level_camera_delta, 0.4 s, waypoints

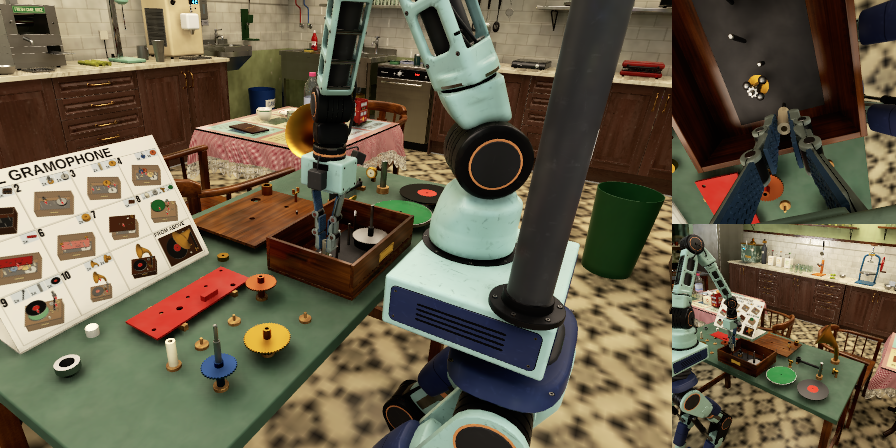R -8 432 845, -1 100 0, 85 1 -53, 14. Base. Camera 530, 1 42 91, 100 -3 0

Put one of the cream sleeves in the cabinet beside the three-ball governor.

R499504500498500500486 B500500500
